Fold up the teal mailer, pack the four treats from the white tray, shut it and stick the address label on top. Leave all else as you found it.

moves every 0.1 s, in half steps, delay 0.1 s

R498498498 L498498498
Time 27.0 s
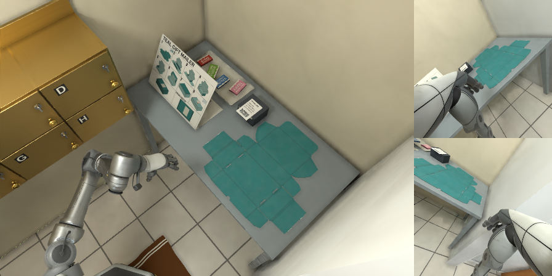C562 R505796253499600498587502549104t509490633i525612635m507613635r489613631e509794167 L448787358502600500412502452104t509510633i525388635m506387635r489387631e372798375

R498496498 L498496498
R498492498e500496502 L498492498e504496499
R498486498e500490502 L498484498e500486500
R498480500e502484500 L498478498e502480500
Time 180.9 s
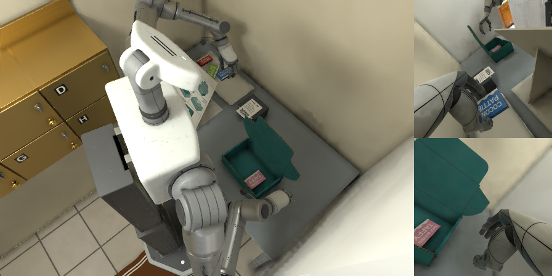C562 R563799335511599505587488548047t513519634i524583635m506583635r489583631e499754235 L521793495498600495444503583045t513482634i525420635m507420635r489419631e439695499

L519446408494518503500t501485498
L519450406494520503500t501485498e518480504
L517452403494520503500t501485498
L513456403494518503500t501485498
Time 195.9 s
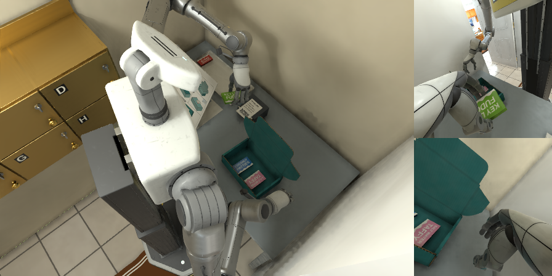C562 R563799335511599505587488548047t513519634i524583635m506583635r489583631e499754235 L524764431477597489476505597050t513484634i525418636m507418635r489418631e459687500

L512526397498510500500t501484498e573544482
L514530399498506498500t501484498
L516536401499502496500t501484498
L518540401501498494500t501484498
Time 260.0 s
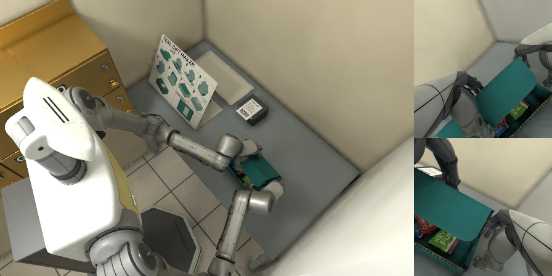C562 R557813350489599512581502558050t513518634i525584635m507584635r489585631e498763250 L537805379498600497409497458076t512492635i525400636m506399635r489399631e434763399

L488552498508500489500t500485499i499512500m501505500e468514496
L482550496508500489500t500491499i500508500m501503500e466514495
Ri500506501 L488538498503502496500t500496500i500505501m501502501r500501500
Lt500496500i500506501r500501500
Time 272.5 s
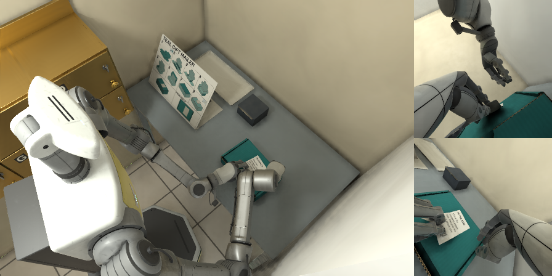C562 R558803361503600492559505580012t516536634i525565635m506565635r489565631e513754259 L537809370573558536448582474000t517458634i525445636m506444635r489449631e419771390

R491500521499496504500 Lt498495498
R482506558494484513500 Lt498495498
R474512583490478517500 Lt498495499
R472520587492476515500 Lt498495499
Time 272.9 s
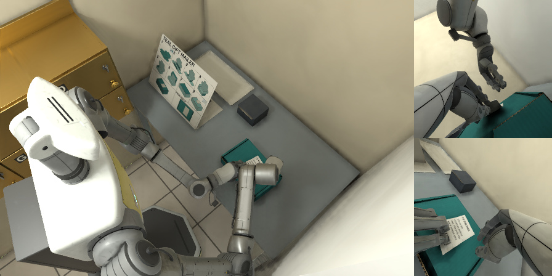C562 R555805371496599488550513585012t516536634i525565635m506565635r489565631e517751270 L537809370573558536448582475000t517458634i525445636m506444635r489449631e419771390

R472526571494478511500 Lt498495499
R475530547497484506500 Lt498495498
R481530524500490500500 Lt498496498
R491526507502494498500 Lt498496498
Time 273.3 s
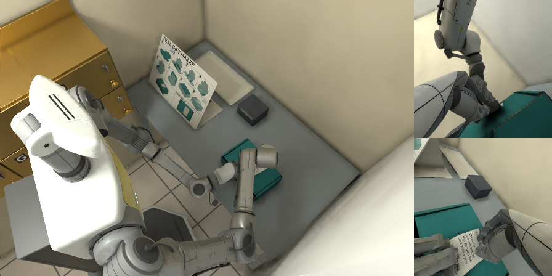C562 R550812382493598483538518591012t516536634i525565635m506565635r489565631e517748282 L537809370573558536448582474000t517458634i525445636m506444635r489449631e419771390

R496518499 Lt498495499
Lt498495499
R499506496500500500500 Lt498495499
Lt498495499
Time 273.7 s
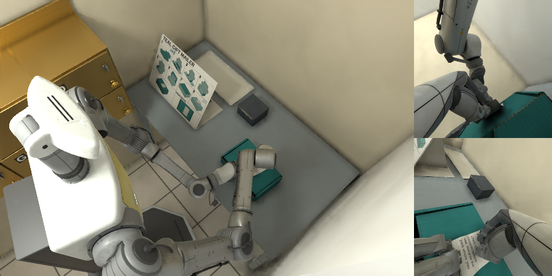C562 R549813383493599485537517591010t516536634i524563635m506564635r489565631e516749283 L537809370573558536448582474000t517458634i525445636m506444634r489449631e419771390

Ri501503501 Lt498495499
R499508494 Lt498495498
R499514494m500502501 Lt498496498i499504499m500501500
R499516494i501504502 Lt498496498
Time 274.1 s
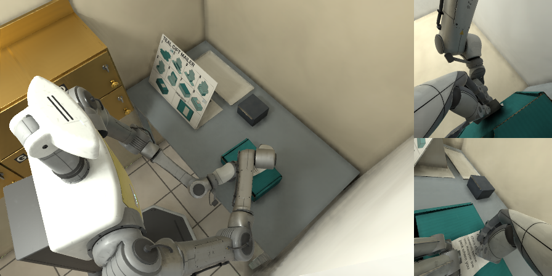C562 R549813383494599485537516592010t516536634i525562634m506563634r489565631e516749283 L537809370573558536448582474000t517458634i525445636m506444635r489449631e419771390

R497518494i501505502m501503502 Lt498495499
R497520494i501506502m501504502 Lt498495499
Ri501508503 Lt498495498
R493520489i501509503m500505503 Lt498495498
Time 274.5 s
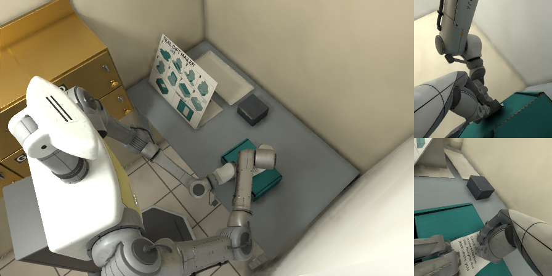C562 R549814383494599486537516592008t516536634i524560634m507562634r489565631e516749284 L536809370573558536448582474000t517458634i525445636m506444635r489449631e420771390

R490522484i501510503m500506503 Lt498495498
R488522484i501510503m500506503 Lt498495498
Ri501510503 Lt498495498
R491524489i502510503m501506503 Lt498495499
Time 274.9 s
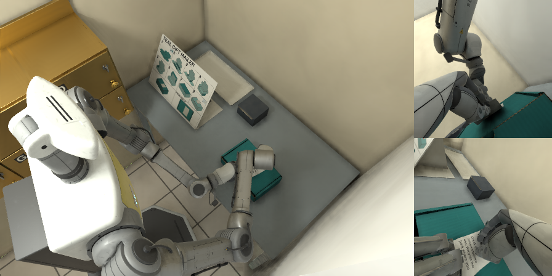C562 R549813383494599486537515592010t516536634i524562635m506564635r489565631e516749282 L537809370573558536448582474000t517459634i525445636m506445635r489449631e420771390

Ri502511503 Lt498495499
R493522489 Lt498495498
Lt498495498
R493524491i502511503m500505503 Lt498495498
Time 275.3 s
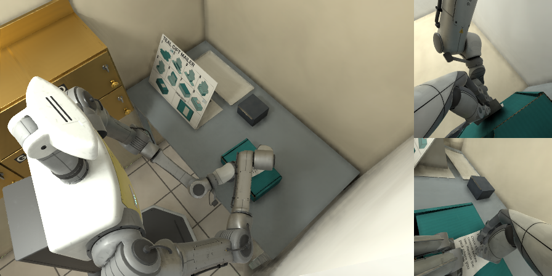C562 R549813382494599486537515592011t516536634i524563635m507565635r489565631e516750282 L536809370573558536448582474000t517459634i525445636m506445635r489449631e420771390

Lt498495499
Ri503512503m500505504 Lt498495499
Lt499497499i500501499
R493522491 Lt500500499i500501500
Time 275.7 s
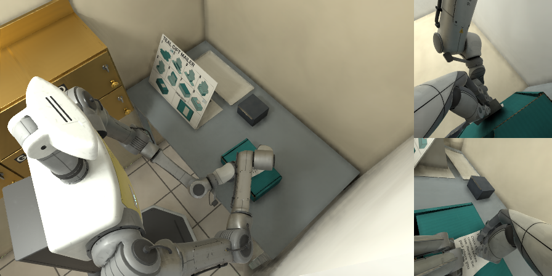C562 R549813382495599486537515592011t516536634i524563635m506564635r489565631e516750282 L536809370573558536448582474000t517459634i525445636m506445635r489449631e420771390

L502500500t500501500i500499500m500499500r500499500
Ri503513503 L502500500502500498500
Lt500501500i501495501m500498500r500498500
Rm501505503 L500500498i501492502m500498500r500498500
